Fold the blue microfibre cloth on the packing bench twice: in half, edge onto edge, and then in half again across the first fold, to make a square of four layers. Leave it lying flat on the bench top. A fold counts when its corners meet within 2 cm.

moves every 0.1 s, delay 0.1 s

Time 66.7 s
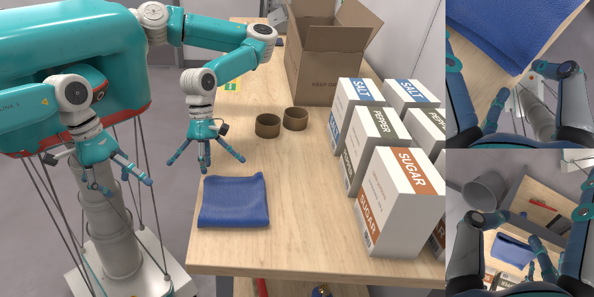C537 R443618369525596489539500592037t500475623i592500612m500526623r404500608e381557322 L488632402508591460489460409044t500529623i596500608m500472623r404500609e526580483

L496505500496500500500
L498501501498500500500
hold
hold
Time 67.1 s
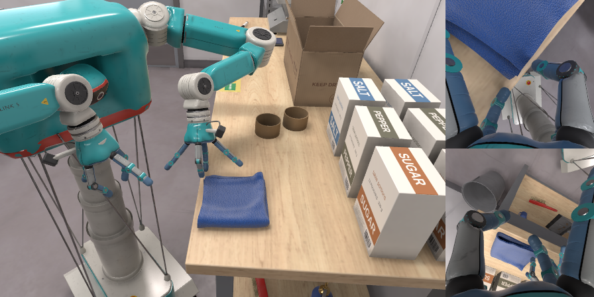C537 R443618369525596489539500592037t500475623i592500612m500526623r404500608e381557322 L487634401508589455489456411044t500529623i596500608m500472623r404500609e525582484

L499501497
L499503494501500500500
L500504493
L501503494
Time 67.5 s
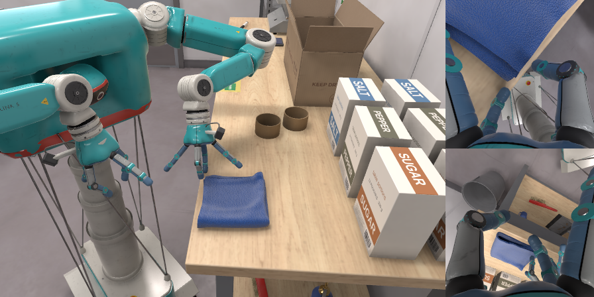C537 R443618369525596489539500592037t500475623i592500612m500526623r404500608e381557322 L487635400508589456489457411044t500529623i596500608m500472623r404500609e525583482

L501502495
L501501495
hold
L499498500
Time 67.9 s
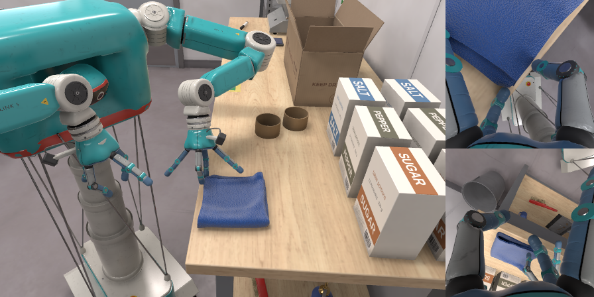C537 R443618369525596489539500592037t500475623i592500612m500526623r404500608e381557322 L487636397508589456489457410044t500529623i596500608m500471623r404500609e525584480

L499495506e501495503
L499491512e503490509
L501483517
L503477518
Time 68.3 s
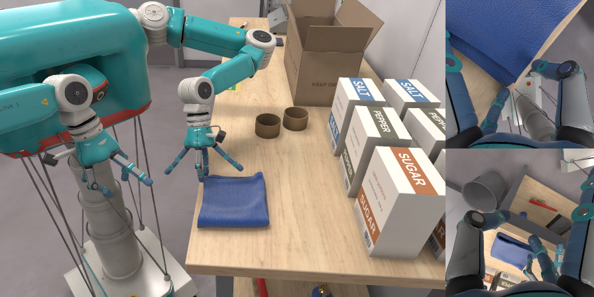C537 R443618369525596489539500592037t500475623i592500612m500526623r404500608e381557322 L487634400508589456489457411044t500529623i596500608m500471623r404500609e526580484

L502483512
hold
hold
hold
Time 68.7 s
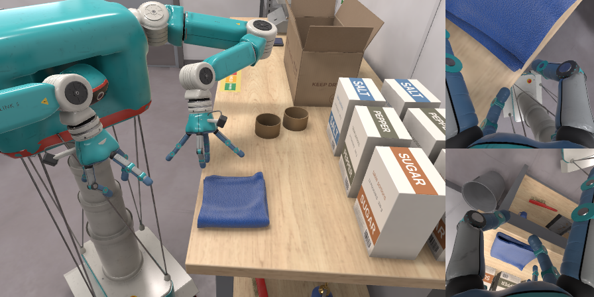C537 R443618369525596489539500592037t500475623i592500612m500526623r404500608e381557322 L488629404508589456489457411044t500529623i596500608m500471623r404500609e526577487

L500507495
L499514491
L499515489
L499512488
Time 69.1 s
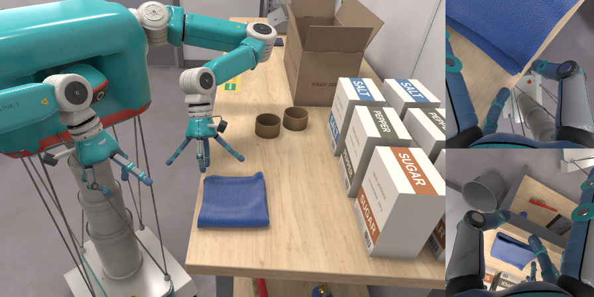C537 R443618369525596489539500592037t500475623i592500612m500526623r404500608e381557322 L488633402508589456489457410044t500529623i596500608m500471623r404500609e526581484

L499507489
L499502491
L499498492
L499497493
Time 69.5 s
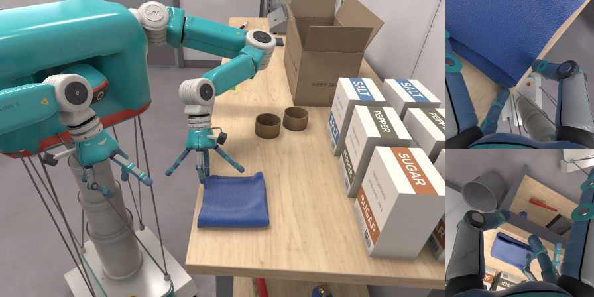C537 R443618369525596489539500592037t500475623i592500612m500526623r404500608e381557322 L488636397508589456489457410044t500529623i596500608m500471623r404500609e525583480

L500497495
hold
hold
hold
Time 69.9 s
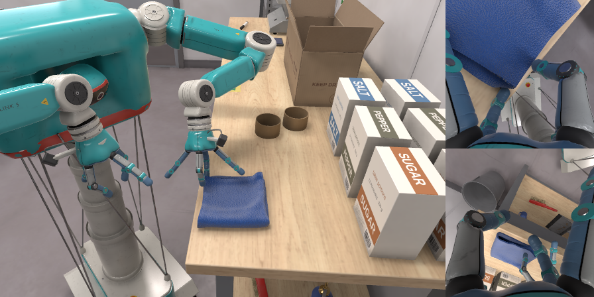C537 R443618369525596489539500592037t500475623i592500612m500526623r404500608e381557322 L488635395508589456489457410044t500529623i596500608m500471623r404500609e525583478

L499497506
L499495512499500500500
L501491517
L503485519
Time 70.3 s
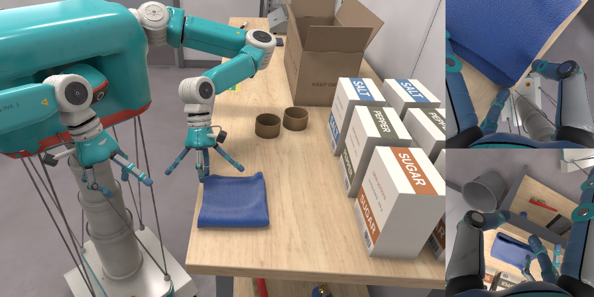C537 R443618369525596489539500592037t500475623i592500612m500526623r404500608e381557322 L488633399508589455489456411044t500529623i596500608m500471623r404500609e525582483

L504476519
L505468518e504470519
L506462518e502466519
L506460516
